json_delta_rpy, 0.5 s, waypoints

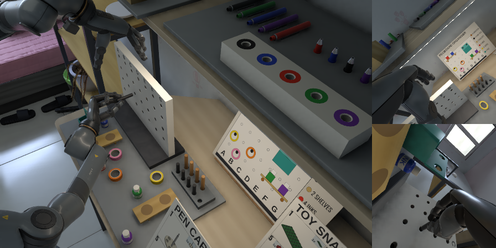R 639 138 143, 99 16 3, -16 97 17, 1, tips 17 37 123, 24 55 124, 6 55 125, -14 43 56. L 630 -38 433, 0 0 -100, -100 0 0, 96, tips 17 13 122, 29 -106 123, 6 -107 125, -18 -107 121. Camera 476 -727 921, 30 62 -73, 90 -44 0

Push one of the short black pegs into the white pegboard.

{"right": {"position": {"x": 18.2, "y": 2.8, "z": 0.1}, "rotation": {"roll": 0.0, "pitch": 0.1, "yaw": 0.1}, "grip": 0.00, "thumb": {"thumb_x": 0.2, "thumb_y": 13.0, "thumb_z": -4.3}, "index": {"index_x": -0.4, "index_y": -5.7, "index_z": -2.0}, "middle": {"middle_x": 0.0, "middle_y": -7.4, "middle_z": -3.6}, "ring": {"ring_x": 0.1, "ring_y": 0.1, "ring_z": 0.0}}, "left": {"position": {"x": 0.3, "y": 0.0, "z": -0.2}, "rotation": {"roll": 0.0, "pitch": 0.0, "yaw": -0.1}}}
